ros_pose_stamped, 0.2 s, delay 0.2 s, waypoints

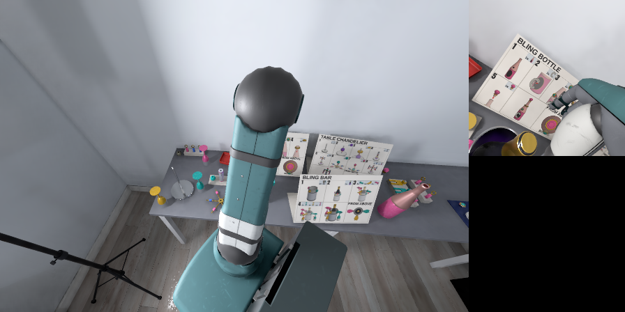R 207 -389 346, 0 0 -100, 32 -95 0, 71, tips 15 -12 123, 15 105 124, 6 43 74. Base. Head -52 49. Camera -10 112 993, 41 -52 -75, -78 -62 0
pose: {position: {x: 0.2067, y: -0.3889, z: 0.3459}, orientation: {x: -0.987, y: -0.161, z: 0.000, w: 0.000}}
gripper: {position: 0.0715}
thumb: {thumb_x: 0.0150, thumb_y: -0.0124, thumb_z: 0.1229}
index: {index_x: 0.0150, index_y: 0.1050, index_z: 0.1239}
middle: {middle_x: 0.0063, middle_y: 0.0431, middle_z: 0.0743}
base: {forward: 0.0000, left: 0.0000, turn_left: 0.000}
head: {pan: -0.900, tilt: 0.850}

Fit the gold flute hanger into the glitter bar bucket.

pose: {position: {x: 0.2072, y: -0.3881, z: 0.3463}, orientation: {x: -0.987, y: -0.159, z: 0.000, w: 0.001}}
gripper: {position: 0.0725}
thumb: {thumb_x: 0.0149, thumb_y: -0.0122, thumb_z: 0.1230}
index: {index_x: 0.0158, index_y: 0.1052, index_z: 0.1238}
middle: {middle_x: 0.0063, middle_y: 0.0431, middle_z: 0.0741}
base: {forward: -0.0559, left: -0.0026, turn_left: 0.099}
